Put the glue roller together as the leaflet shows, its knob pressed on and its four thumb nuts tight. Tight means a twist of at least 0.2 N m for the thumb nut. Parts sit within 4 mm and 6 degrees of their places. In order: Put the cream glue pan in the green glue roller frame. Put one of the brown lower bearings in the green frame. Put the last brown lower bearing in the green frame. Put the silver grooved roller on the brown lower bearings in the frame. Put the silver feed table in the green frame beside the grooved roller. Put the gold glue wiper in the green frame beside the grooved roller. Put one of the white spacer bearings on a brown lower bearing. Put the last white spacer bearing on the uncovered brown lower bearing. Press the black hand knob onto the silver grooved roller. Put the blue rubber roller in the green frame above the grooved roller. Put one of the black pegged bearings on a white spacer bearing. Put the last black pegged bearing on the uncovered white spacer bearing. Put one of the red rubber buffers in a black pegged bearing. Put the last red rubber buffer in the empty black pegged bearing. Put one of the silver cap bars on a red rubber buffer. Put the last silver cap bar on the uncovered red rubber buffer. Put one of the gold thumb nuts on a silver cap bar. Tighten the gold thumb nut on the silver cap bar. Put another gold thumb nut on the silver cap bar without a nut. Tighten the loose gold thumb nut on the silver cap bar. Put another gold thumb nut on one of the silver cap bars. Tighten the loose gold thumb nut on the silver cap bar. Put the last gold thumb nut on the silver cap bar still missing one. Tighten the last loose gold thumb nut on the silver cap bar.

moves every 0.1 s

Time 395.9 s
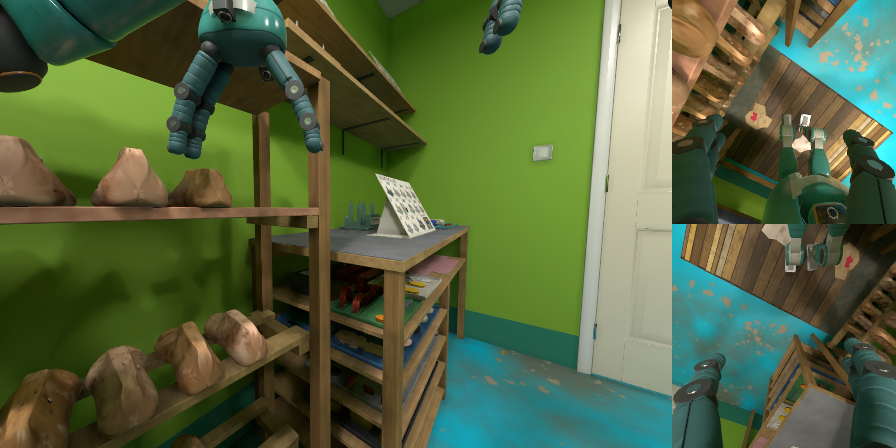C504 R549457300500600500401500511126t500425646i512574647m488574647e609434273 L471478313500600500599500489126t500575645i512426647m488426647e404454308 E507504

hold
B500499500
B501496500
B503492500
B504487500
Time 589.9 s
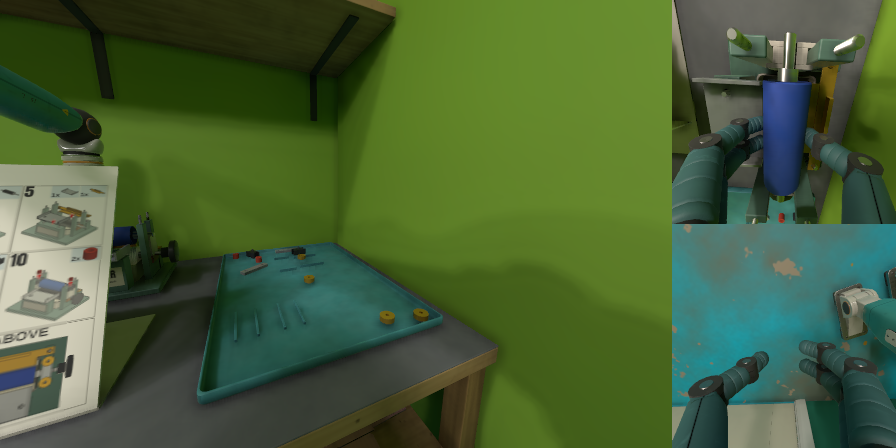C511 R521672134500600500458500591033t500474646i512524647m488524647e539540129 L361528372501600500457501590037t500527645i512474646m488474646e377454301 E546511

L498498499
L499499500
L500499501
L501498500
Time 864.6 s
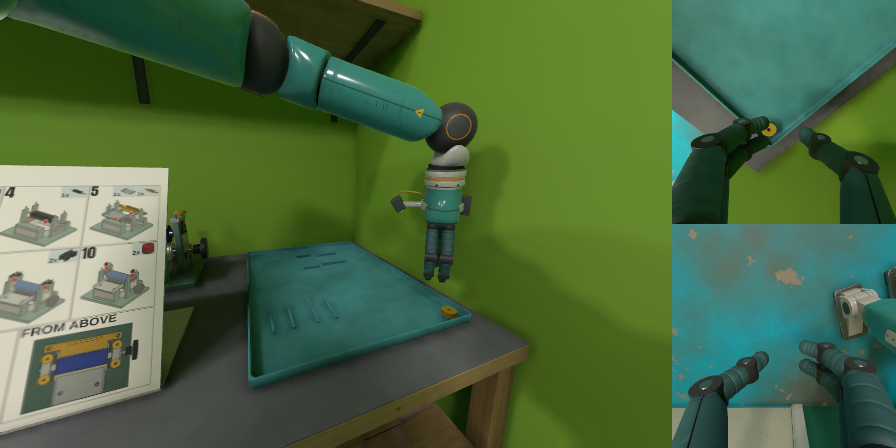C511 R521672135500600500458500591033t500474646i512524647m488524647e539541129 L542537349504599513535486593032t500525645i512476646m488476647e468455338 E546511

L510511499
L503506500
hold
hold
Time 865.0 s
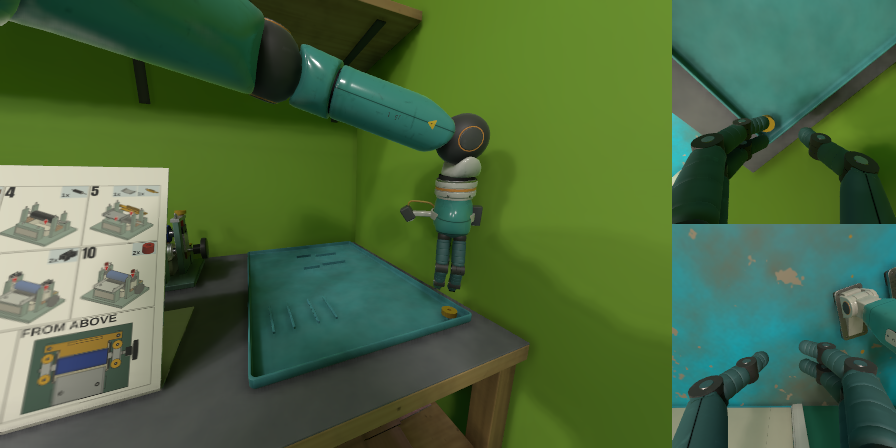C511 R522672135500600500458500591033t500474646i512524647m488524647e539541129 L545540348505599513534486593032t500525645i512476646m488476647e472457337 E546511

L500509501
L500518503
L501521503
L501518502500501499500
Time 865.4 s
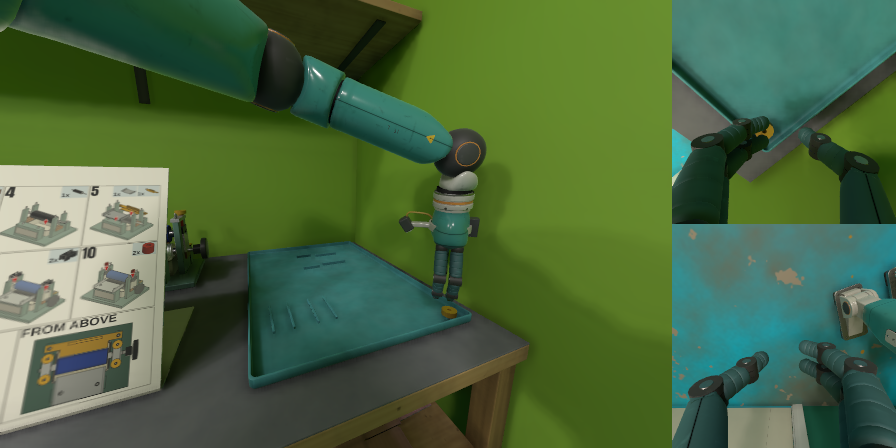C511 R521672134500600500458500591033t500474646i512524647m488524647e539541129 L545546349505599513534486593032t500525645i512476646m488476647e473461337 E546511

L500514501
L499509501
L500506500
L499506501
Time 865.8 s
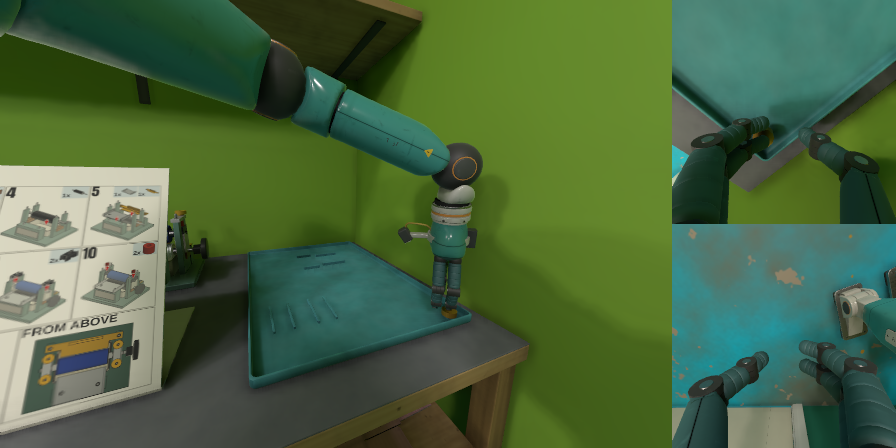C511 R522672135500600500458500591033t500474646i512524647m488524647e539541130 L545549349506599513535486593031t500525645i512476646m488477646e473463337 E546511

L498506502
L496506503
L493506505m500498502
L490506506m500497503
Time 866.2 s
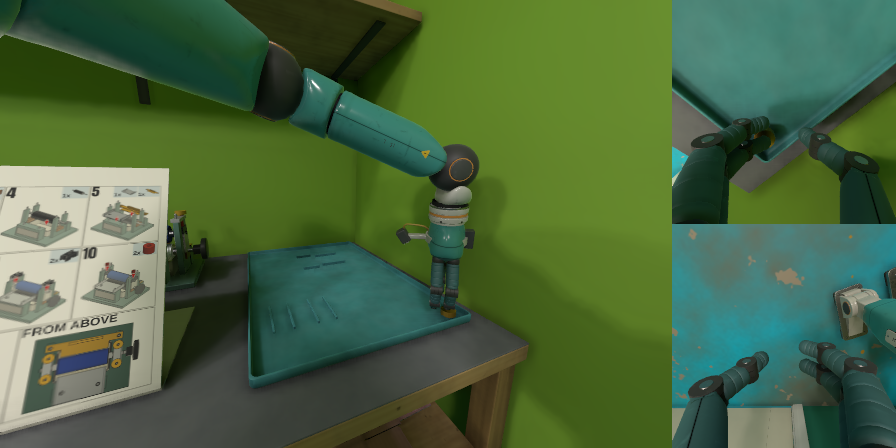C511 R521672135500600500458500591033t500474646i512524647m488524647e538541130 L544550350506599513535486593030t500525645i512476646m488479645e472463338 E546511

L491505504
L492505503m500494503
L494502503m500493503
L496499502m500492503
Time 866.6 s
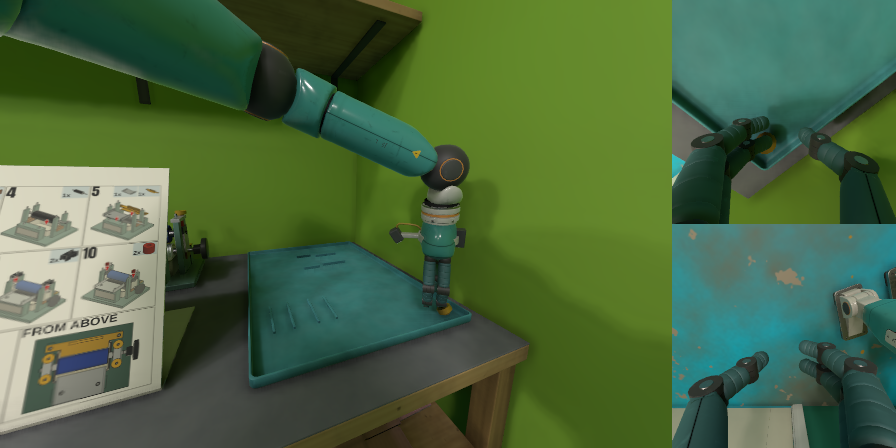C511 R521672134500600500458500591033t500474646i512524647m488524647e539541130 L542550351506599513535486593030t500525645i512476646m488479646e469463338 E546511

L498492499500503502500m500492503e501492499
L500487498500509502500m500493502
L502488497499521503500m500498500
L502495496499533505500m500503499
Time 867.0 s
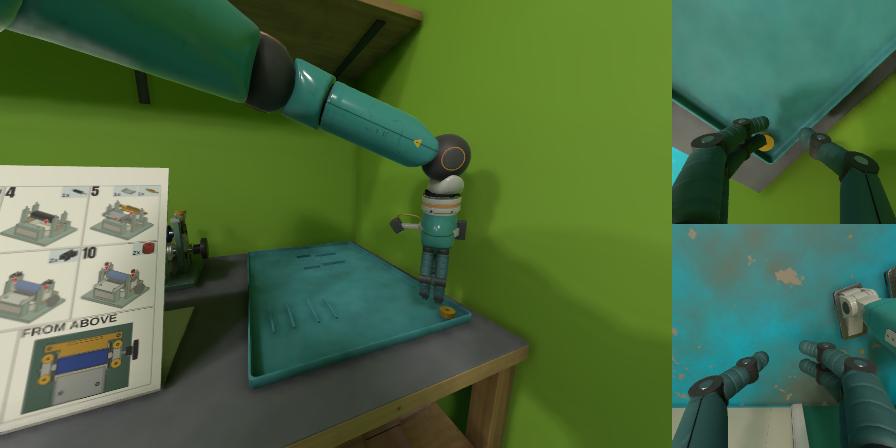C511 R521672135500600500458500591033t500474646i512524647m488524647e539541129 L541546351505599512544487589034t500525645i512476646m488472648e469460338 E546511

L502498495498539506500m500504498
L503498494498542505500
L502497493497543504500
L501498493497543504500
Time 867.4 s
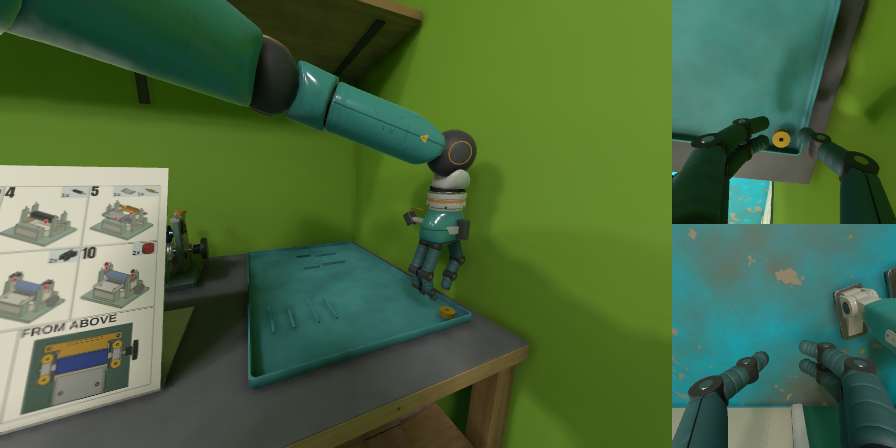C511 R521672135500600500458500591033t500474646i512524647m488524647e539541129 L542545348503600506591495542032t500525645i512476646m488476646e470462338 E546511

L501498494497541503500
L502498495497536502500
L502498495498527501500e503499499
L501500496499518501500
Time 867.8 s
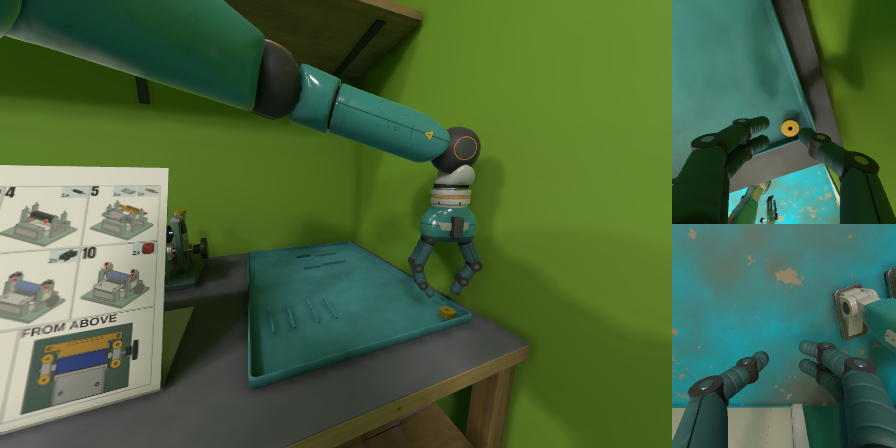C511 R521672135500600500458500591033t500474646i512524647m488524647e539541129 L543544345501600501600499491032t500525645i512476646m488476646e471463338 E546511

L500500498499510501500
hold
hold
L503507497500496500500
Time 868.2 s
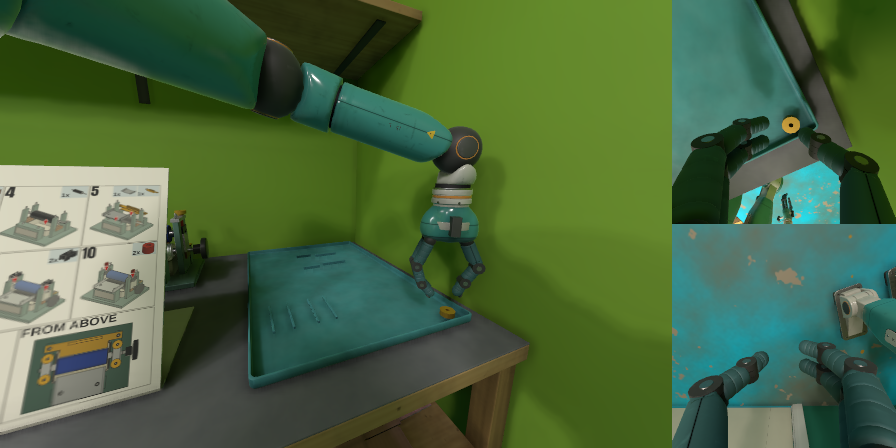C511 R521672135500600500458500591033t500474646i512524647m488524647e539541129 L543544344500600500598500482032t500525645i512476646m488476646e472463337 E546511

L506514495501493500500
L505519496501495500500
L503519498500497500500
L501516498
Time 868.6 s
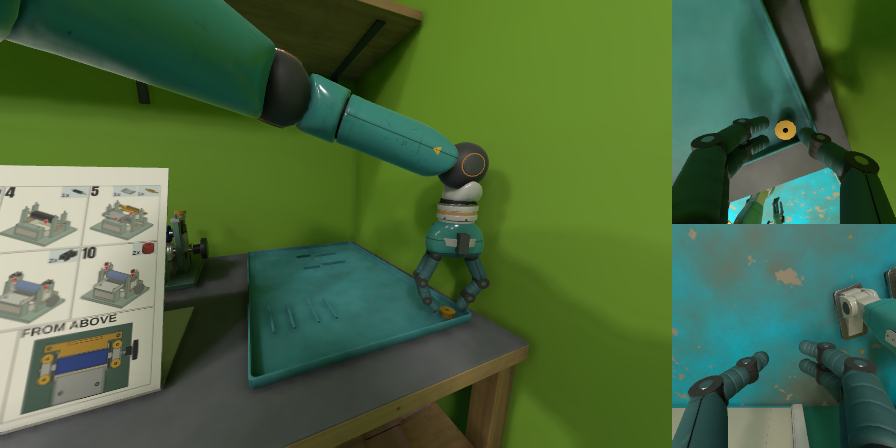C511 R521672135500600500458500591033t500474646i512524647m488524647e539541129 L545551343500600500599500489032t500525645i512476646m488476646e475467337 E546511

L501511499
L500506500
L500503500
hold
Lt500502500
Lt500497500i500503500m500503500
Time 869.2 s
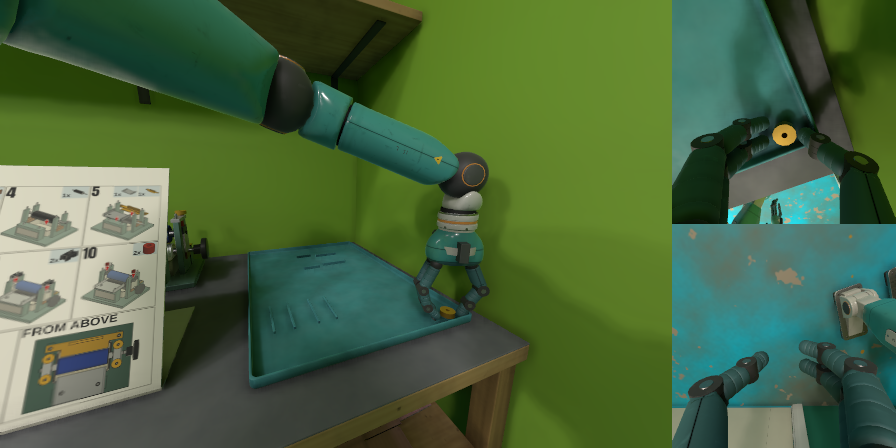C511 R522672135500600500458500591033t500474646i512524647m488524647e539541130 L545553343500600500599500489031t500524645i512476646m488476646e476468336 E546511

Lt500490500i500511500m500511500
hold
Lt500490497i500508498m500508498
Lt500480490i500514494m500514494
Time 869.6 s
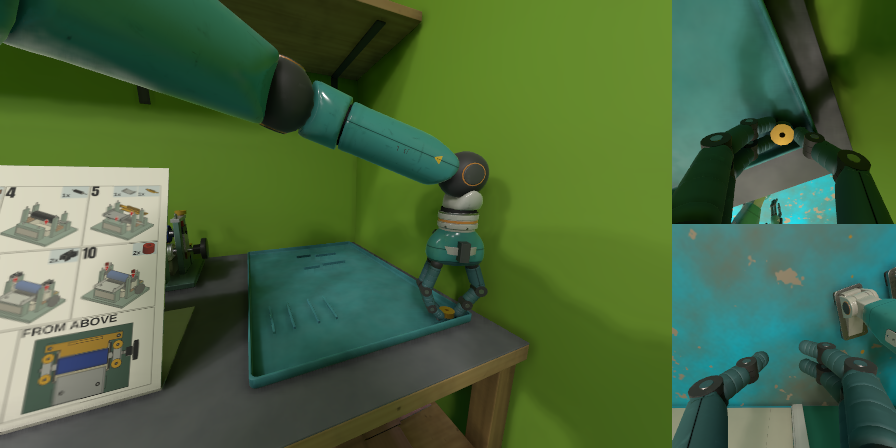C511 R521672135500600500458500591033t500474646i512524647m488524647e539541130 L545553343500600500599500489018t500518646i512483647m488483647e476468336 E546511

Lt500472484i500520490m500521490
L499501500t500474486
L499491500500499500500t500474486i500520491m500522491
L498480500500497500500t500475487
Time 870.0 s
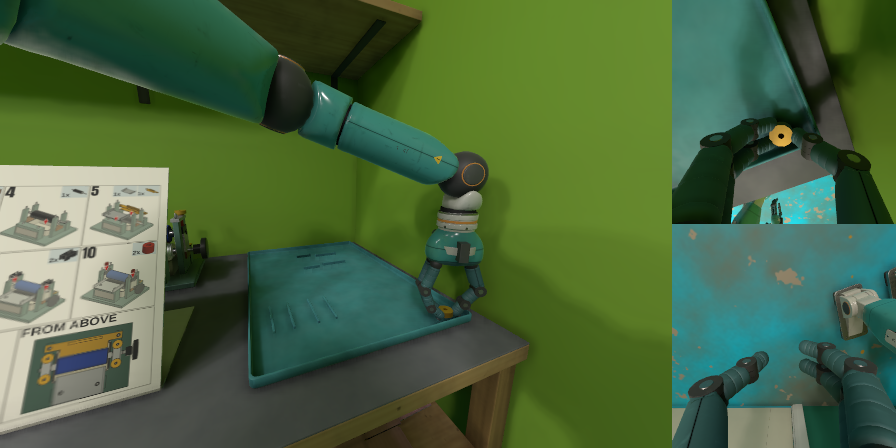C511 R521672134500600500458500591033t500474646i512524647m488524647e539540129 L545552343500600500599500490014t500515644i512484645m488484645e475467337 E546511

L497470501500496499500
L493467503500496500500
L485471505500491500500
L476478508500484500500
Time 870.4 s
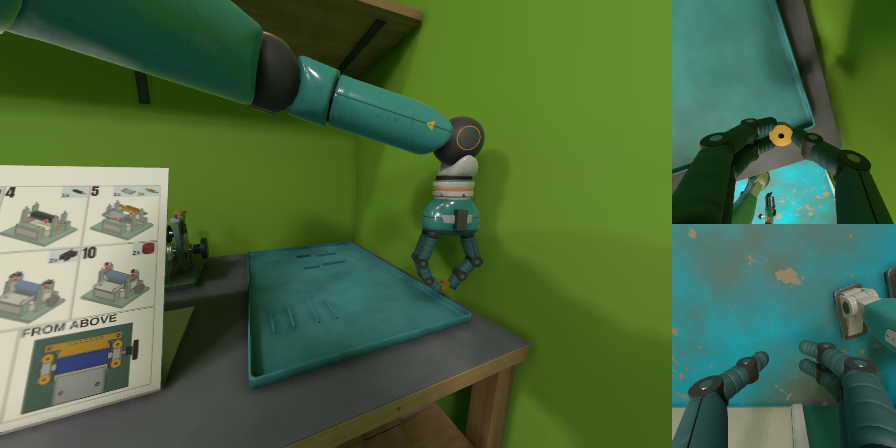C511 R521672135500600500458500591033t500474646i512524647m488524647e539541129 L541539344501600501600499499014t500515644i512485645m488484645e469460338 E546511

L467484510499472500500
L461487512499461500500e464483505
L454487514500456500500
L448485515500456501500
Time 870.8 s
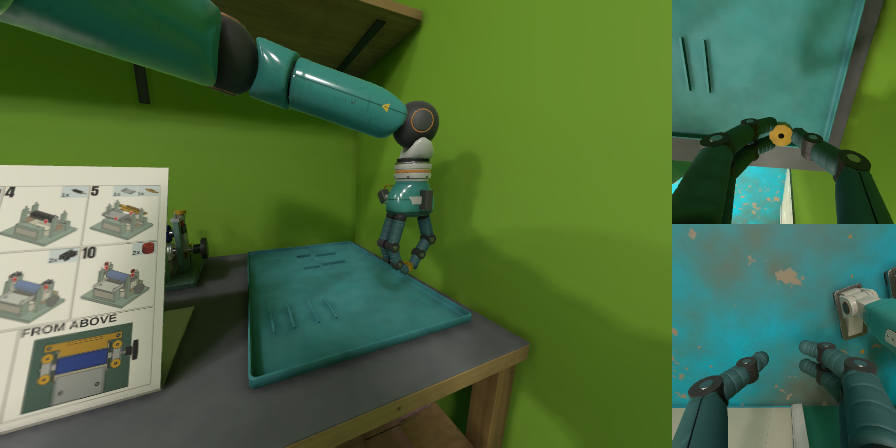C511 R521672135500600500458500591033t500474646i512524647m488524647e539541129 L525533349501600501587499549014t500515644i512485645m488484645e453453340 E546511

L443484515499456501500
L441484515499455500500
L440484516499455500500
L441485517499456500500
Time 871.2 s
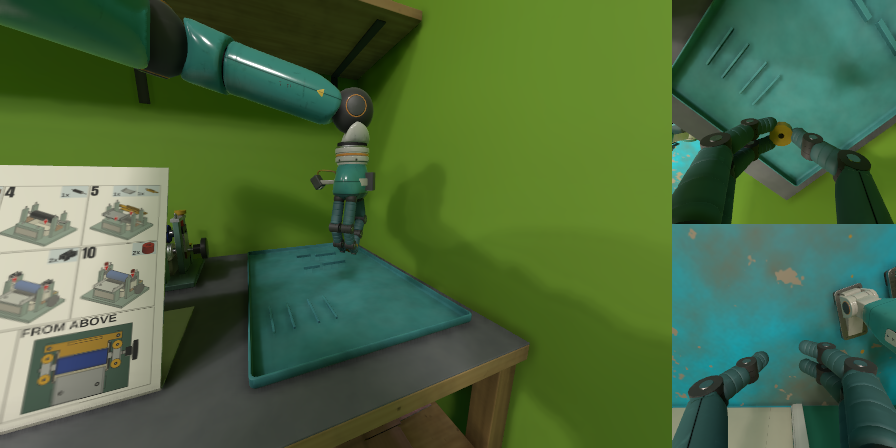C511 R521672135500600500458500591033t500474646i512524647m488524647e539541129 L499526355501600500537499593014t500515644i512485645m488484645e429448337 E546511

L442486517499456501500
L443486517499455501500
L444485517500455501500
L444485518500456501500
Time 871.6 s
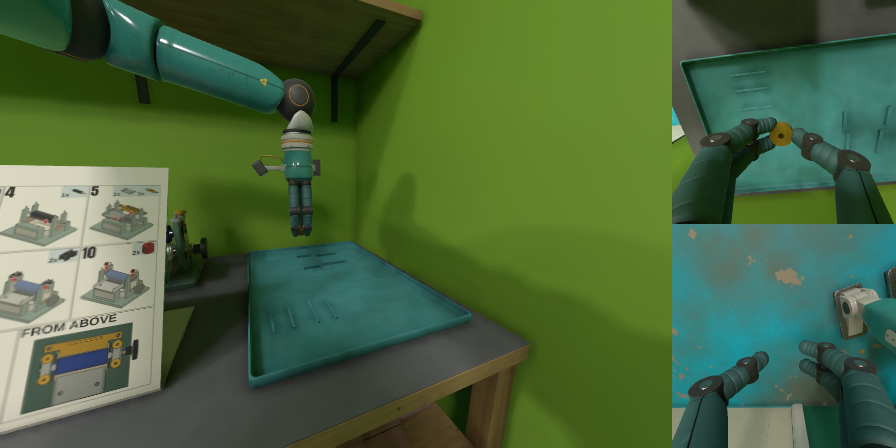C511 R521672135500600500458500591033t500474646i512524647m488524647e539541129 L474519363501600500471500596014t500515644i512485645m488484645e408446329 E546511

L442486519500456500500
L443486518500456500500
L452489514499455501500
L463492510499456501500
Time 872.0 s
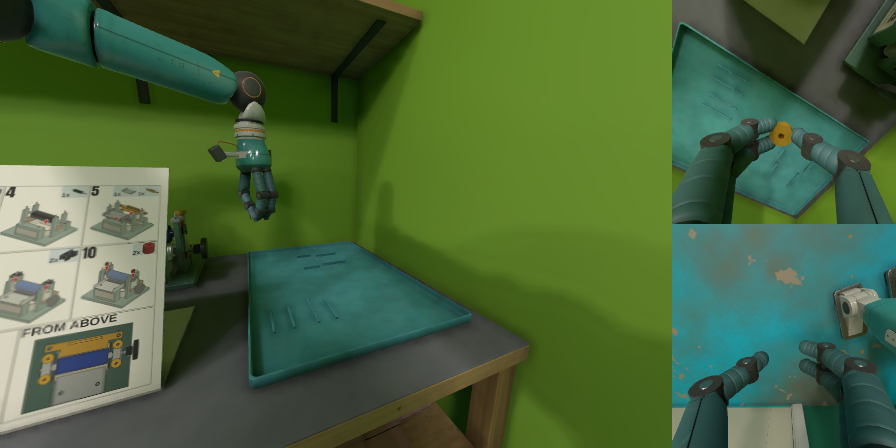C511 R522672135500600500458500591033t500474646i512524647m488524647e539541129 L450513370501600500417501556014t500515644i512485645m488484646e395446320 E546511

L462493510500459501500e484503487
L455491513500462500500
L446490516500466500500
L439490518500468501500
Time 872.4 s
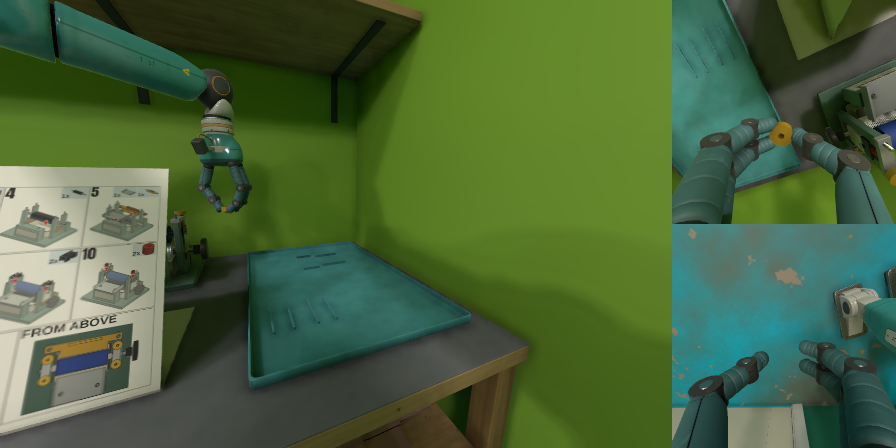C511 R521672134500600500458500591033t500474646i512524647m488524647e538541130 L430510375501600500400501501014t500515644i512485645m488484646e388447314 E546511

L438492519500467501500
L441496518500465500500
L447497516500463500500
L456498513500465501500e500503501
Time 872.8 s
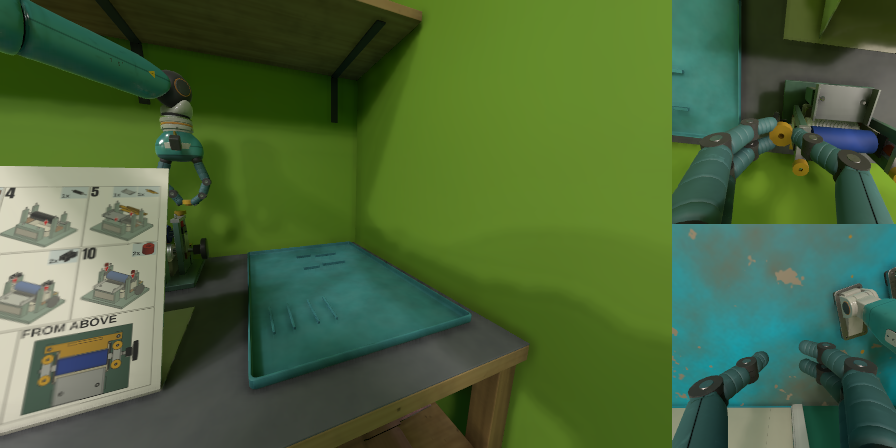C511 R521672135500600500458500591033t500474646i512524647m488524647e538541129 L405507383501600500413501450014t500515644i512485645m488484646e386446310 E546511

L471503508500478501500
L485508504500491501500
L494506501500497501500
hold
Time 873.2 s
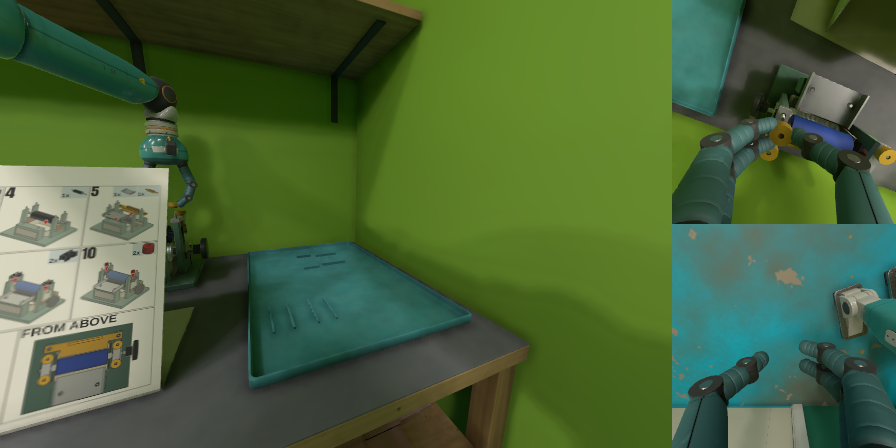C511 R521672134500600500458500591033t500474646i512524647m488524647e539541129 L396509385500600499426500433014t500515644i512485645m488484646e386447311 E546511

hold
L503504497503501499500
L505508494504501497500
L504508494503500497500
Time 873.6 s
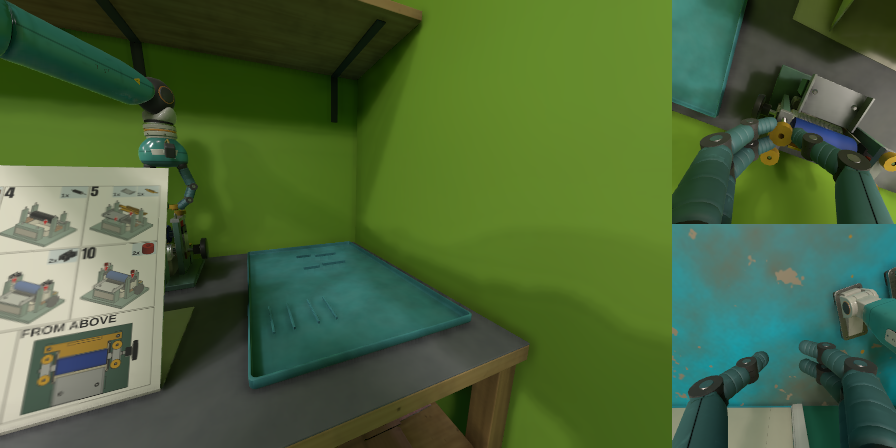C511 R521672135500600500458500591033t500474646i512524647m488524647e539541129 L397511384502600503426503433014t500515644i512485645m488484646e384447308 E546511

L502506496
L501504498
L501502500
L501501500
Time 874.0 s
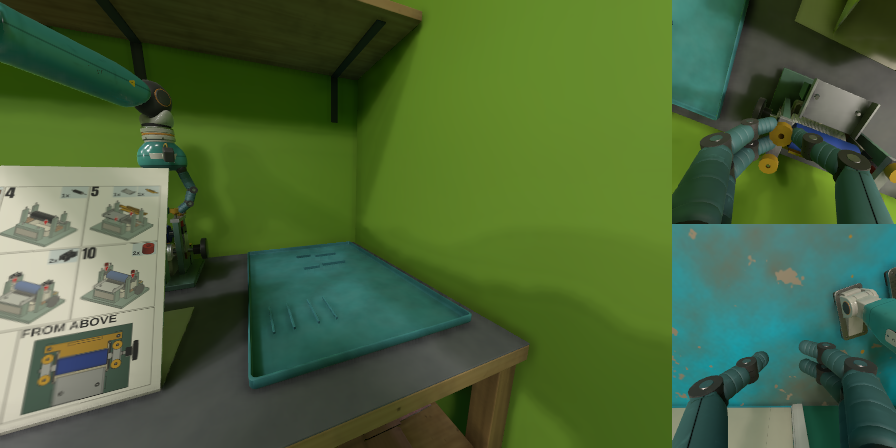C511 R521672135500600500458500591033t500474646i512524647m488524647e539541129 L398513383503600504426505433014t500515644i512485645m488484646e383448307 E546511

L501501499t500476488i500521491m500522490
L500502499
hold
L499502500
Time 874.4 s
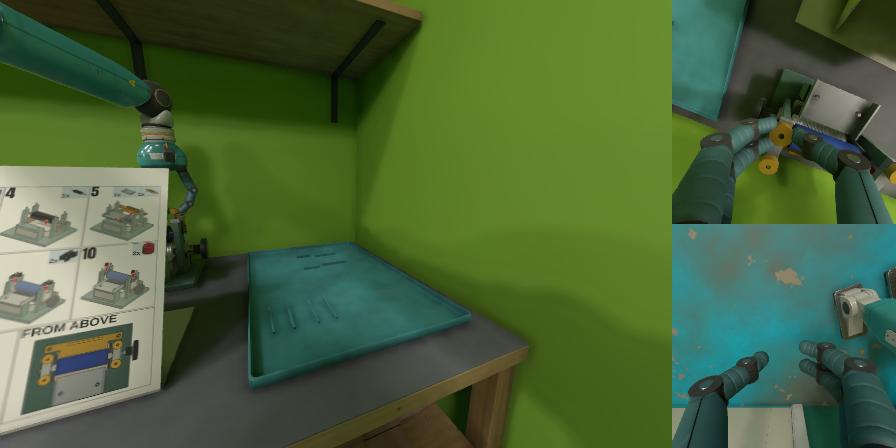C511 R521672135500600500458500591033t500474646i512524647m488524647e538541130 L398513383503600504426505433014t500515644i512485645m488484645e383448307 E546511

L498502500
L498502501
L499503502
hold
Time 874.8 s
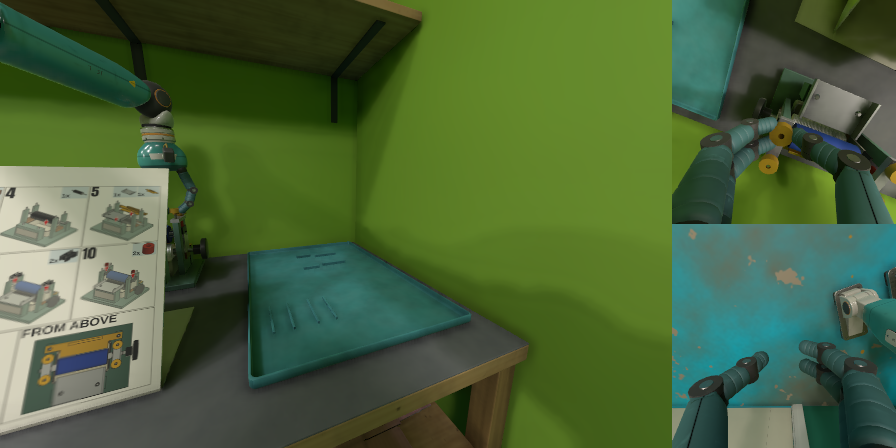C511 R521672135500600500458500591033t500474646i512524647m488524647e538541130 L398513383504600504426505433014t500515644i512485645m488485645e383448307 E546511

L500503501
L500504501
L500504500
hold
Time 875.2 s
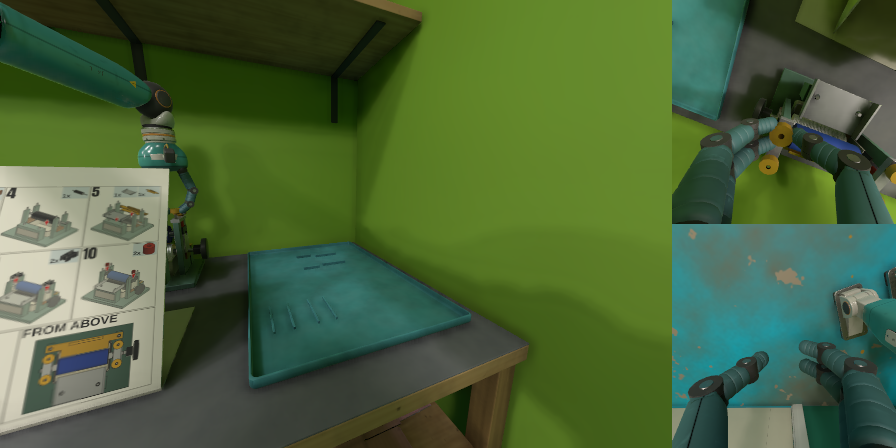C511 R521672135500600500458500591033t500474646i512524647m488524647e538541130 L398513383503600504426505433014t500515644i512485645m488485645e383448307 E546511

hold
L498502501
L497501501
L497501500
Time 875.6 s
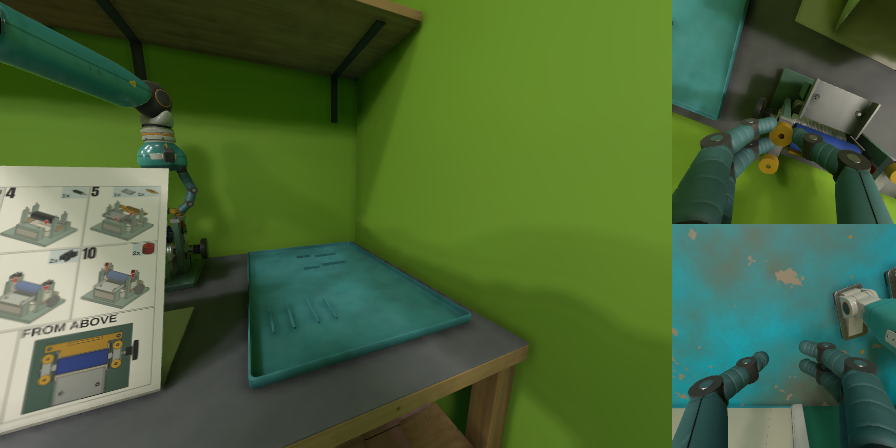C511 R521672135500600500458500591033t500474646i512524647m488524647e538541130 L398513383503600504426505433014t500515644i512485645m488485645e383448307 E546511

L498502499
L500502499
L501500499
hold
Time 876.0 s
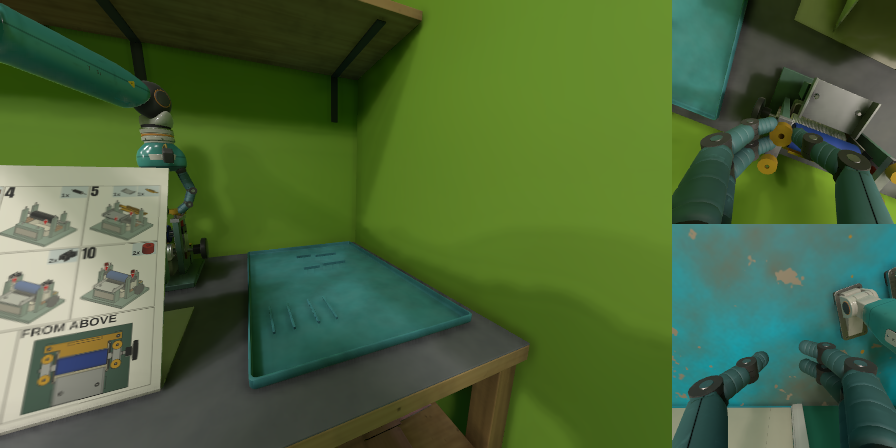C511 R521672134500600500458500591033t500474646i512524647m488524647e539541129 L397513383503600504426505433014t500515644i512485645m488484645e383447307 E546511

L501499500
L501499501
L500500501
L500501500
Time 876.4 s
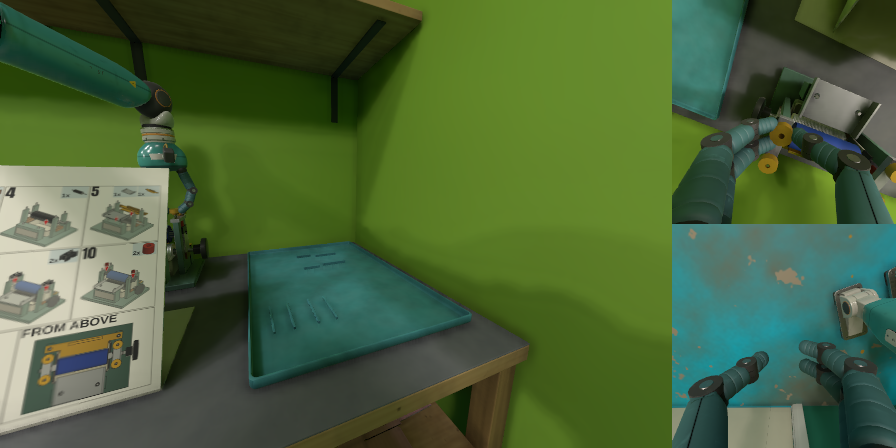C511 R521672135500600500458500591033t500474646i512524647m488524647e539541129 L398513383503600504426505433014t500515644i512485645m488485645e383447307 E546511

L500503500
hold
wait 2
L500500500
L499501500
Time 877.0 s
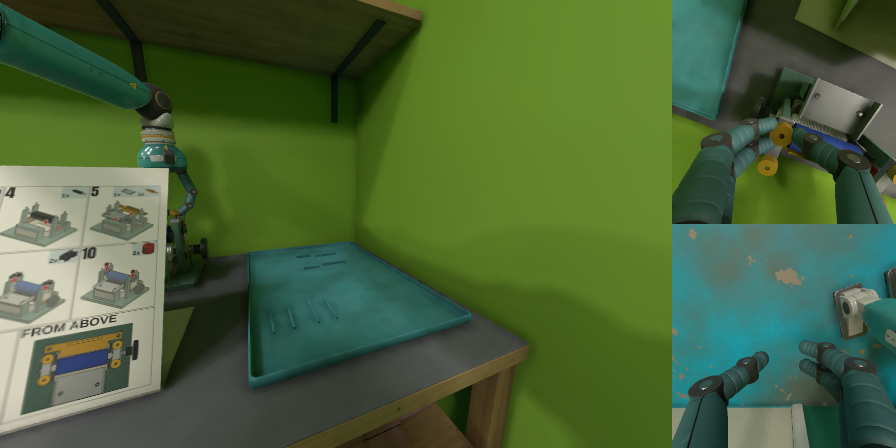C511 R521672135500600500458500591033t500474646i512524647m488524647e539541129 L397514383503600504426505433014t500515644i512485645m488485645e383447307 E546511

hold
L499500500500502500500
L499500500500514500500
L499500500500527500500
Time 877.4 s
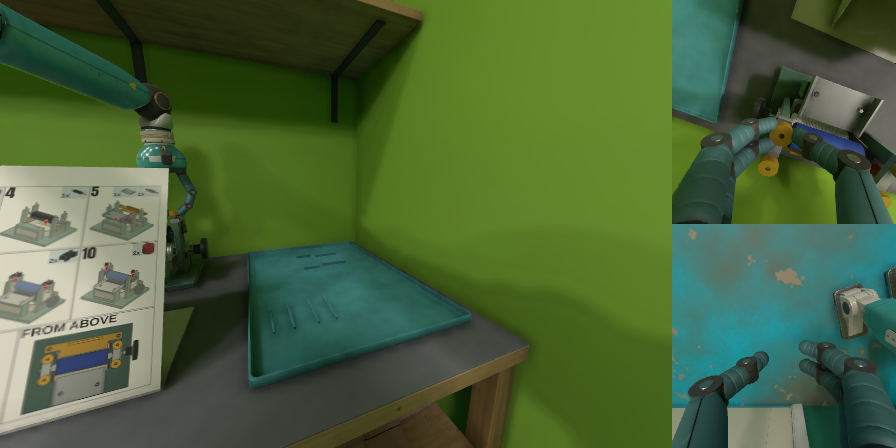C511 R521672135500600500458500591033t500474646i512524647m488524647e539541129 L397514383504600503420505440014t500515644i512485645m488485645e383447308 E546511

L499500501500540500500e501504503
L499500501500550500500
L499500501500554501500
L500501500500554501500
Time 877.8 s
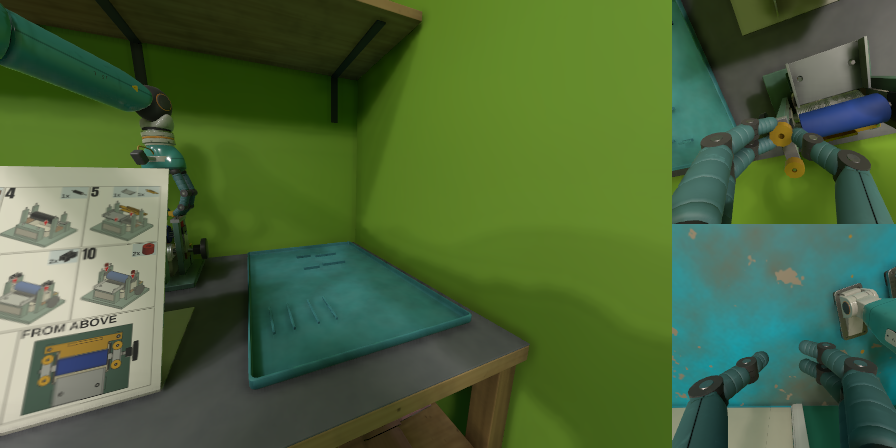C511 R521672135500600500458500591033t500474646i512524647m488524647e538541130 L397514383505600500400505505014t500515644i512485645m488485645e384448309 E546511

L500500501500555500500e503504503
L500500501500555500500
L500500500500555501500
L500500500500555501500
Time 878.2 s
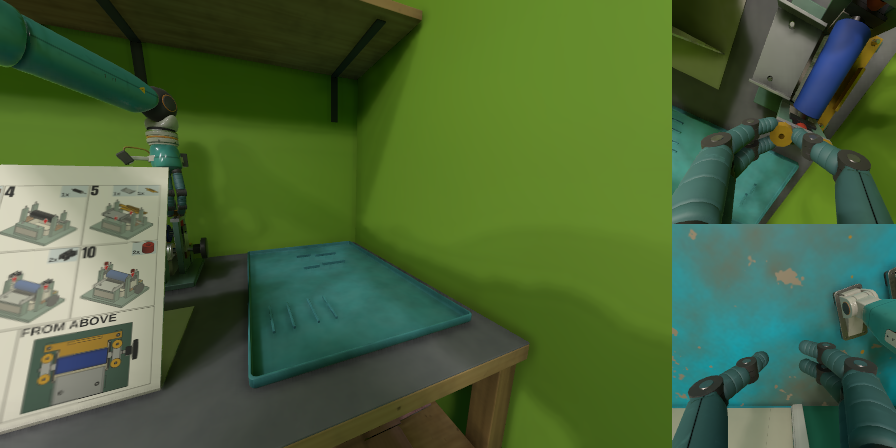C511 R521671134500600500458500591033t500474646i512524647m488524647e539540129 L397514384503600497436504576013t500515644i512485645m488485645e386449312 E546511

L500500500500554500500
L500500500500554500500
L500500500500555500500e500503501
L500500500500555501500
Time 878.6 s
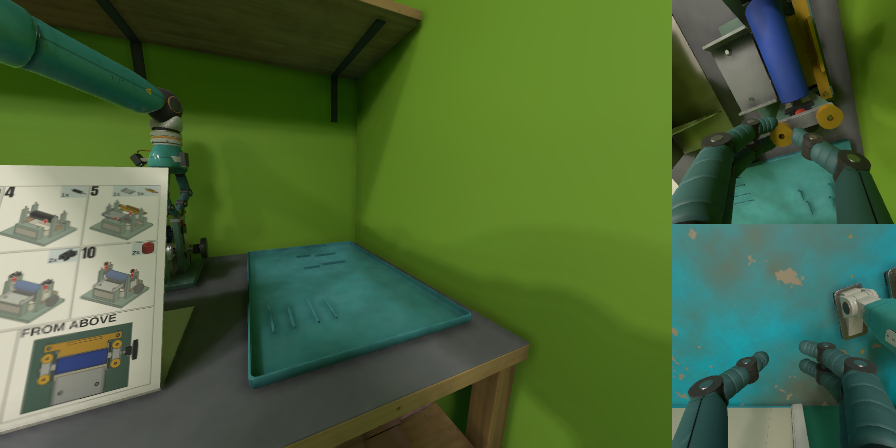C511 R521672135500600500458500591033t500474646i512524647m488524647e539541129 L398514384500600496512504599013t500516644i512486645m488485645e387449313 E546511

L500500500501555500500
L500500499501554500500
L500500499500554501500e497502497
L500500499500555501500
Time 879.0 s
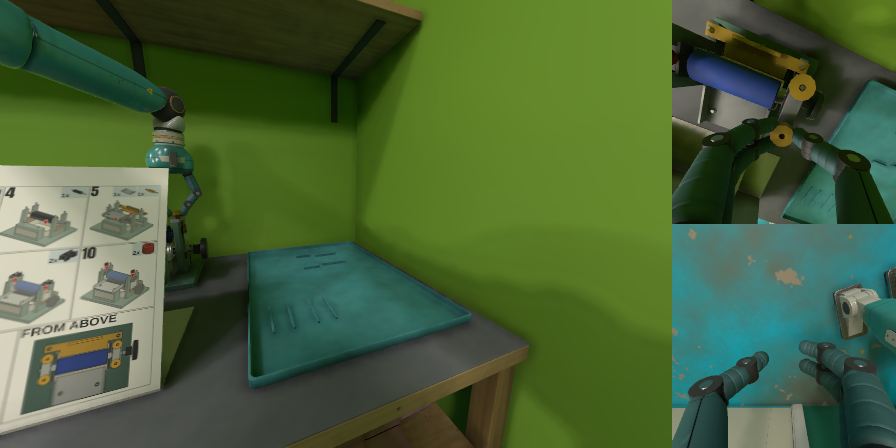C511 R521672135500600500458500591033t500474646i512524647m488524647e539541129 L398514384496600498581504559013t500516644i512486645m488485645e386449312 E546511

L500500499500555500500
L500500499500554500500e495503495
L500500499500554500500
L500500499500555500500
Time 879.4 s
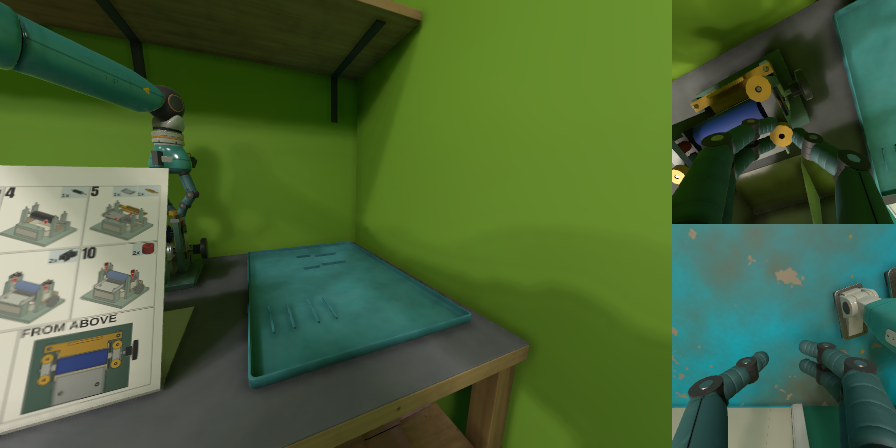C511 R522672135500600500458500591033t500474646i512524647m488524647e539541129 L398514383496600501598504481013t500516644i512486645m488485645e384450310 E546511

L500500499500555500500e495504494
L500500499501554500500
L499500499501554500500
L499499499500553500500e496504496
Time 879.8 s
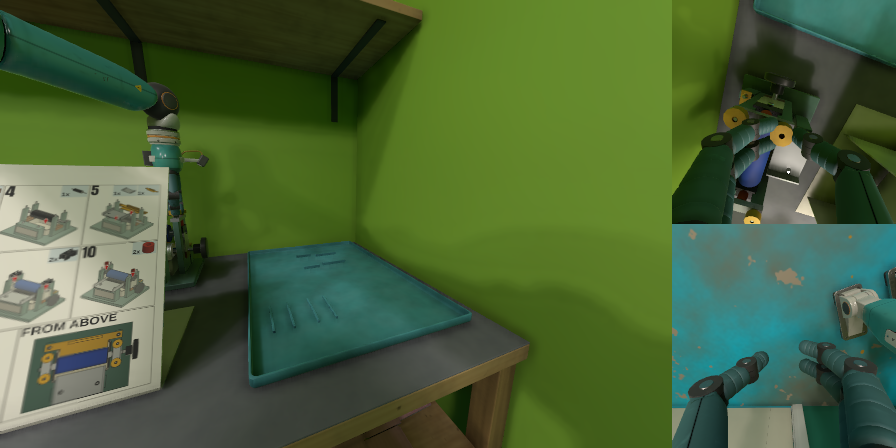C511 R521671135500600500458500591033t500474646i512524647m488524647e539540129 L398514383498600505553505416013t500516644i512486645m488485645e382451307 E546511

L499500499500548501500
L499500499500539500500
L500500499500523500500
L500500500
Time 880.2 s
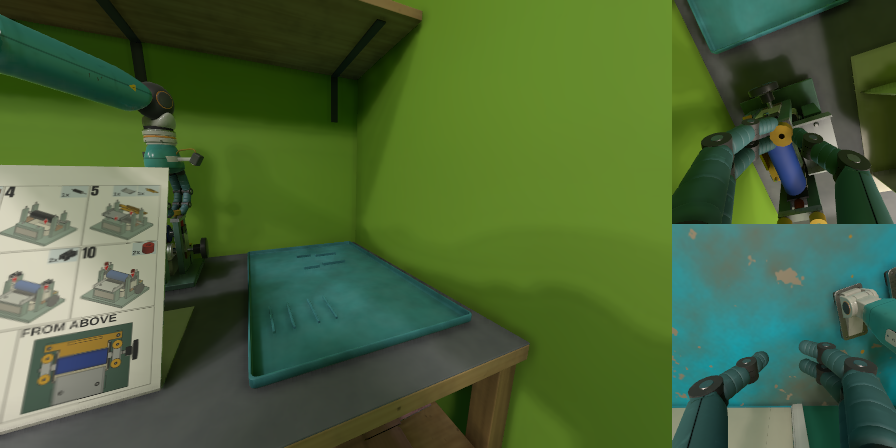C511 R522672135500600500458500591033t500474646i512524647m488524647e539541129 L398514383500600505502505400013t500516644i512486645m488485645e381452306 E546511

hold
hold
Lt500481492i500515494m500517493
Lt500493498i500505498m500506498
Lt500501500i500499500m500499500
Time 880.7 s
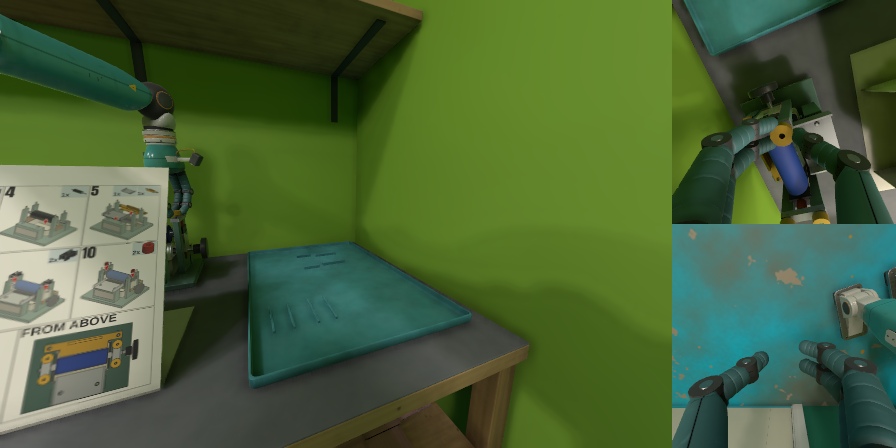C511 R521672135500600500458500591033t500474646i512524647m488524647e539540129 L398514383500600506499506400014t500516645i512485645m488485645e381452307 E546511

Lt500502500i500498500m500498500
Lt500503500i500497500m500497500
Lt500504500i500497500m500497500
Lt500506500i500494500m500494500
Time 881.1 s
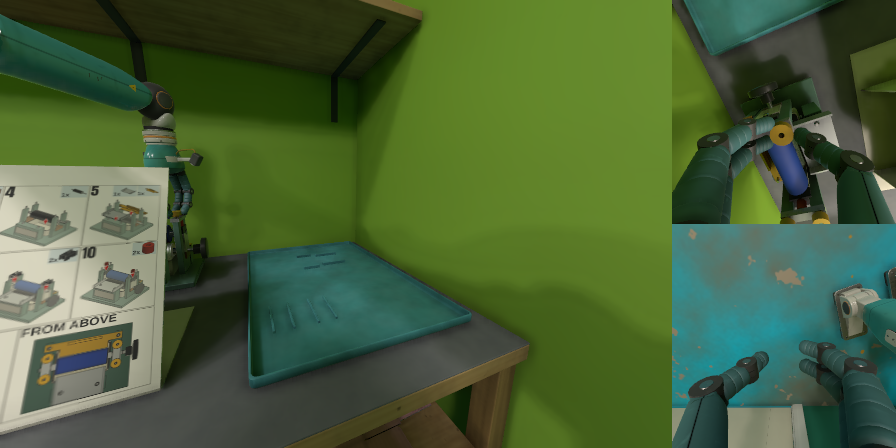C511 R521672135500600500458500591033t500474646i512524647m488524647e539541129 L398514383500600505499505400022t500520645i512481646m488481646e381452307 E546511

Li500494500m500494500
Lt500503501i500496501m500496501
Lt500502501
L500500500500498500500
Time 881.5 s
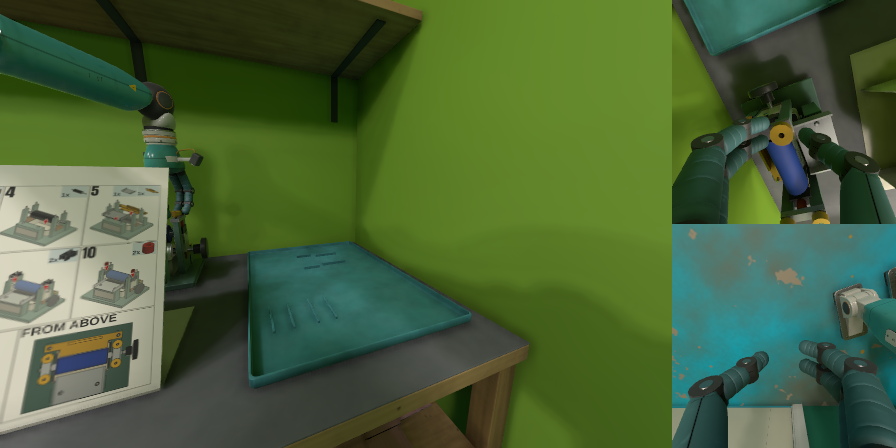C511 R521672135500600500458500591033t500474646i512524647m488524647e539541129 L398514383500600506499506400032t500525645i512476647m488475647e381452307 E546511

L500500500499486500500
L501500500499472499500e501501502
L501500500499458498500
L500500500499447497500
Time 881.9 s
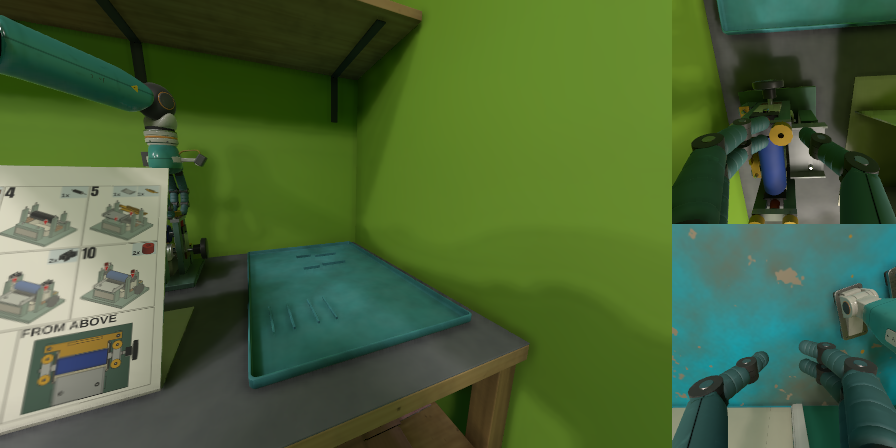C511 R522672135500600500458500591033t500474646i512524647m488524647e539541129 L398514382500600504537504407033t500525646i512476647m488475647e382452307 E546511

L500500501499443498500e502498501
L501499501499443498500
L501499502499443498500
L501500502499443499500e503499504
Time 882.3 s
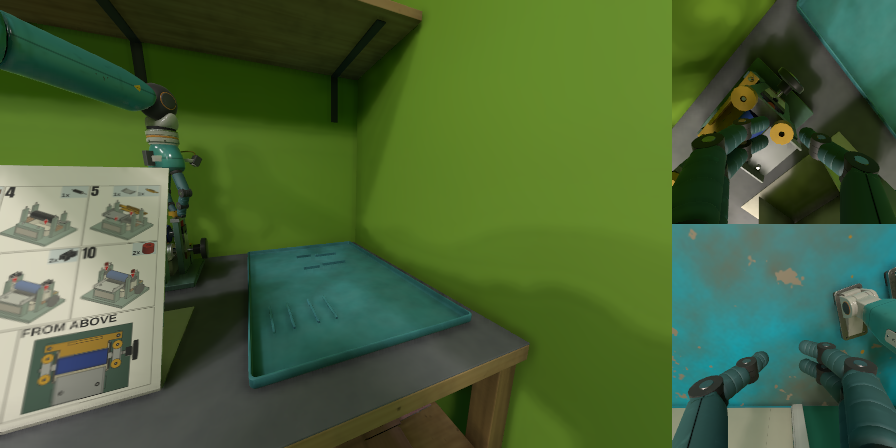C511 R521672135500600500458500591033t500474646i512524647m488524647e539541129 L398514383500600503595501467033t500525646i512476647m488475647e383450308 E546511

L500500502499443499500
L500499501499443499500
L499499501499443499500
L500499502499442499500e502501501
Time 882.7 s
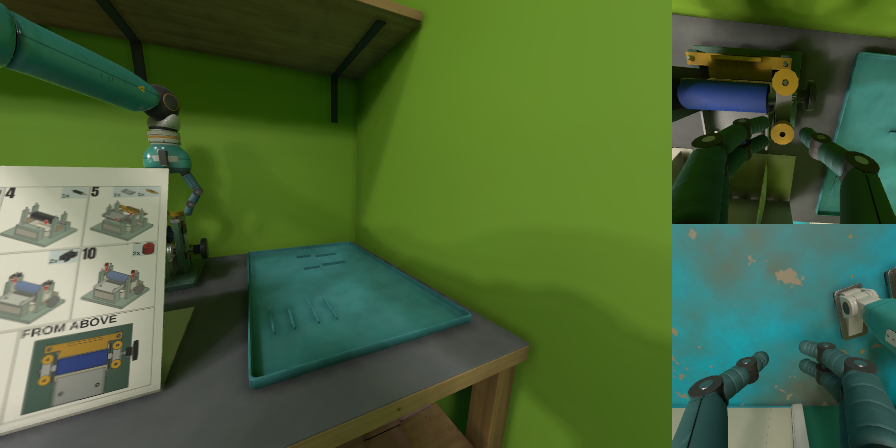C511 R521672134500600500458500591033t500474646i512524647m488524647e538541130 L398514384500600501586499550033t500525646i512476647m488475647e384449310 E546511

L499500501499443499500
L499500501500443500500
L499500500500443500500
L500500500500443500500e500499500
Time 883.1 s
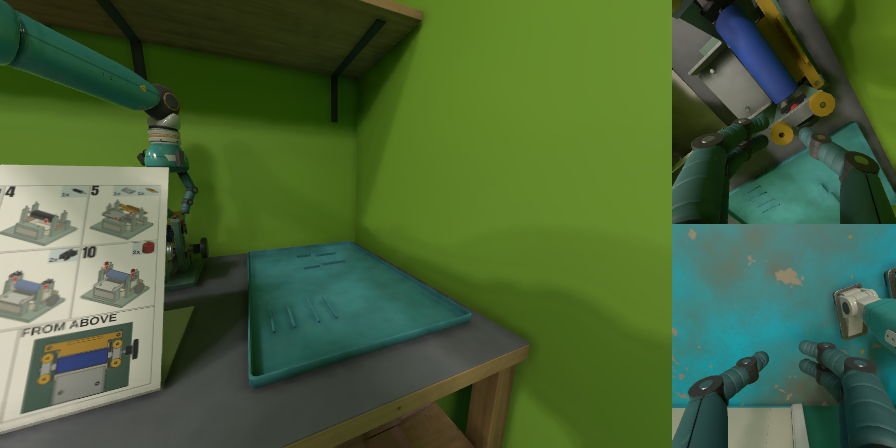C511 R521671135500600500458500591033t500474646i512524647m488524647e539540129 L398514384500600501518499598033t500525646i512476647m488475647e385449310 E546511

L499500499500443500500
L498500499500442499500
L498500499500442499500e500499500
L499500500500443500500
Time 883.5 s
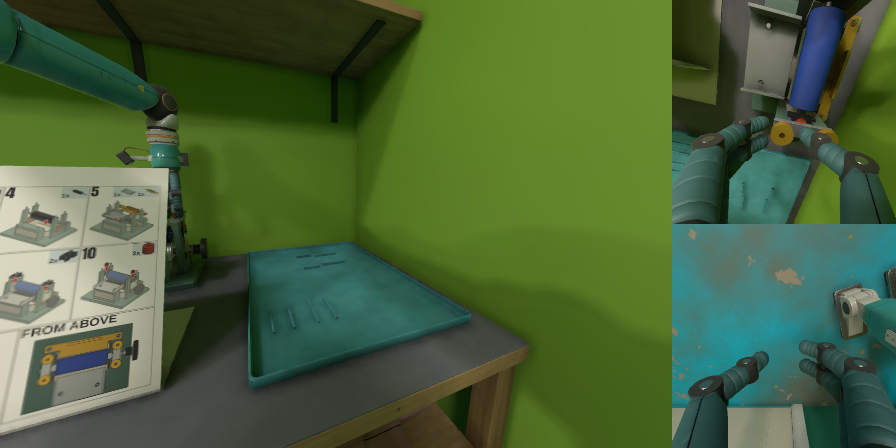C511 R521672135500600500458500591033t500474646i512524647m488524647e539541129 L397514384500600501437499578033t500525646i512476647m488475647e385448310 E546511

L500500500500443500500
L500500499500443499500e499500499
L500500499500443499500
L499500499500442499500
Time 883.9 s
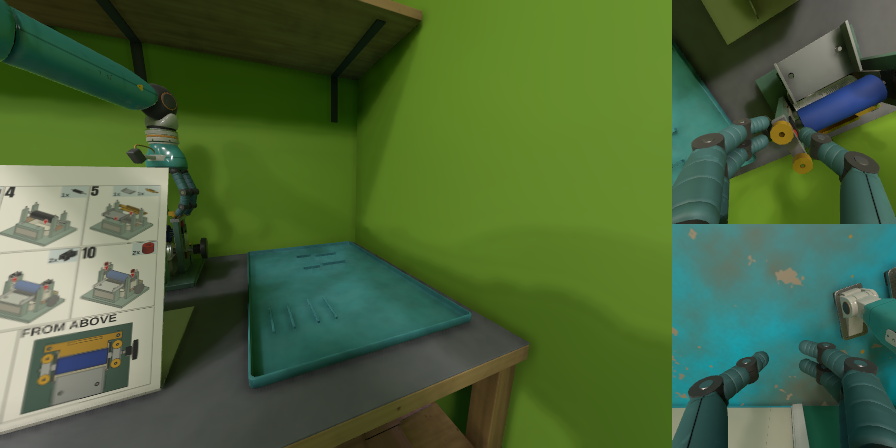C511 R522672135500600500458500591033t500474646i512524647m488524647e539541129 L397514383500600501400500503033t500525646i512476647m488475647e385448309 E546511

L500500499499442500500e500500499
L500500499500443500500
L501500500500450500500
L501500499500459499500
